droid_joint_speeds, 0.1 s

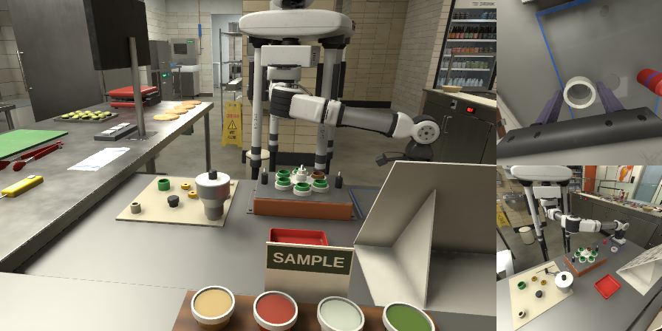R joints -12 93 -97 82 -86 83 -13, 600 467 14, 0 0 -100, -96 -28 0, 64. Torso joints 639. Base. Camera 1449 338 418, -87 -35 -36, -38 93 1

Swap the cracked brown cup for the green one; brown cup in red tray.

[0.01, 0.07, 0.06, 0.01, 0.06, 0.06, 0.00, 0.42, 0.001, 0.000, 0.000, 0.00]
